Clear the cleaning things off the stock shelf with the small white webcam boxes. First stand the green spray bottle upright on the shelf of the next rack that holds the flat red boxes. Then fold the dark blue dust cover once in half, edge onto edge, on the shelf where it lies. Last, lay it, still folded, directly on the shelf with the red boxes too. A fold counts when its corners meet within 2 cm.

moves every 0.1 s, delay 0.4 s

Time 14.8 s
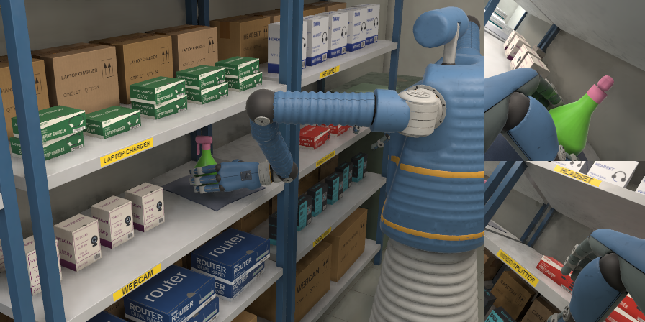C522 R646723902434574510426433511090t527517698i537632700m507633700r478634694e743595882 L466712762429528565570514570091t526488698i537371699m507371699r478376694e515626676

L569498506501518500500
L569498507501517500500
L569499507500517500500
L569499507501516500500
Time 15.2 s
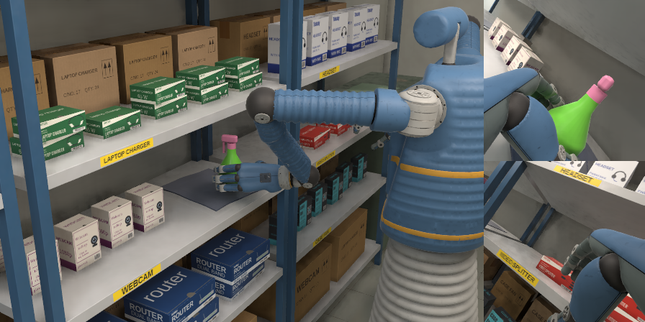C522 R646724902434574510426433511090t527517698i537632700m507633700r478634694e743595882 L492712765446528579584514553091t526488698i537371699m507371699r478376694e515625676

L569499507501516500500
L569499509501516499500
L568499512501515500500
L567499516501515500500e507521526
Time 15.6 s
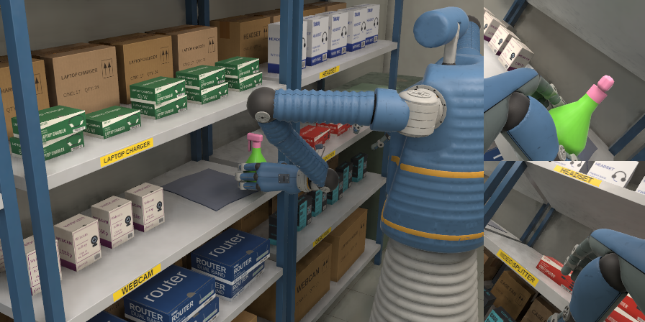C522 R646724902434574510426433511090t527517698i537632700m507633700r478634694e743595882 L513712767460528587592514538091t526488698i537372699m507371699r478376694e516626681

L565499525501513499500e505534512
L560499534501511499500e503545498
L553498544501508499500e505553495
L547497551501507500500e509548505
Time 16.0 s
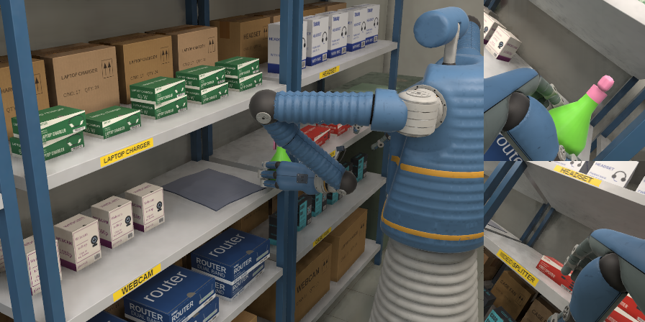C522 R646723902434575510426433511090t527517698i537632700m507633700r478634694e743595882 L536712770475528593597514522091t526488698i537372699m507371699r478376693e518630691

L543497555501506500500e515537523
L540497558502506500500
L539497559
L537497560501504500500
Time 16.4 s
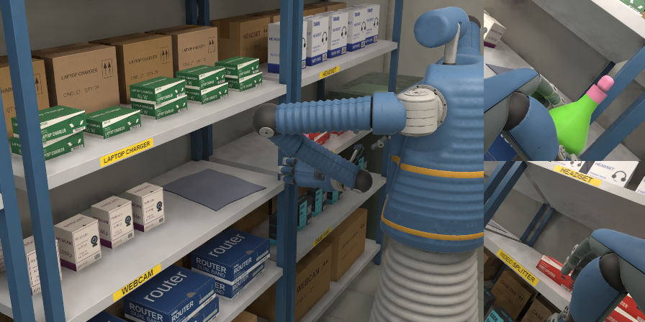C522 R646723902434574510426433511090t527517698i537632700m507633700r478634694e743595882 L559712783486529595599513510091t526488698i537372699m507371699r478376693e521649695

L535497561501504500500
L531497563
L526497565
L521497567500501499500
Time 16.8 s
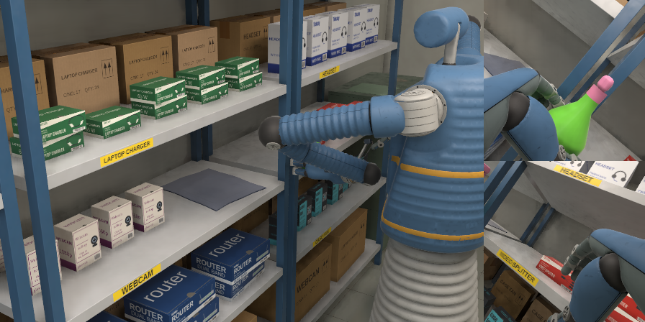C522 R646724902434575510426433511090t527517698i537632700m507633700r478634694e743595882 L571712800490528595599514507091t526488698i537372699m507371699r478376693e526656704

L512497568500499499500
L502497568499497499500
L487497564499493500500
L474496559499490500500e523506524
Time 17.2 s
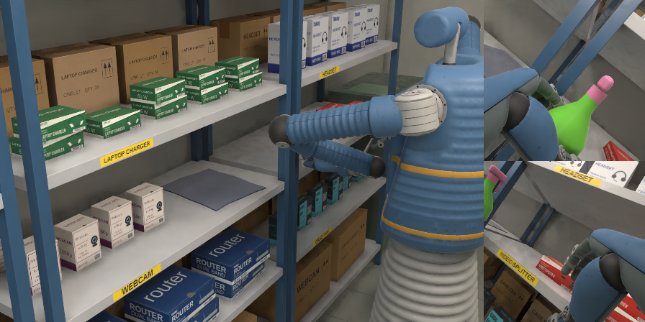C522 R646724902434575510426433511090t527517698i537632700m507633700r478634694e743594882 L581712822492527596599514504091t526488698i537372699m507371699r478376693e535659720

L461496552500488500500
L453497546500487499500
L446497541499486499500
L444498538499487499500
